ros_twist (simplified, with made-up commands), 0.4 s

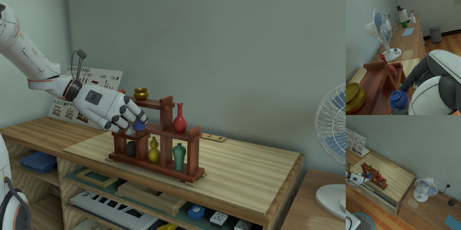R 563 76 199, 77 -12 -63, -16 -99 0, 23, tips 21 36 176, 21 97 178, 9 64 89, -14 61 80, -31 59 73. Base. Camera -153 -505 475, 82 51 -28, 53 -85 0

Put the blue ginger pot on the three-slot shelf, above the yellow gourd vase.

twist: {linear: {x: 0.025, y: -0.003, z: -0.002}, angular: {x: 0.00, y: 0.00, z: 0.02}}
gripper: {position: 0.008}
thumb: {thumb_x: 0.000, thumb_y: 0.000, thumb_z: 0.000}
index: {index_x: 0.000, index_y: 0.000, index_z: 0.000}
middle: {middle_x: 0.000, middle_y: 0.000, middle_z: 0.000}
ring: {ring_x: 0.000, ring_y: 0.000, ring_z: 0.000}
little: {little_x: 0.000, little_y: 0.000, little_z: 0.000}
cmd_vel: {linear: {x: 0.000, y: 0.000}, angular: {z: 0.000}}
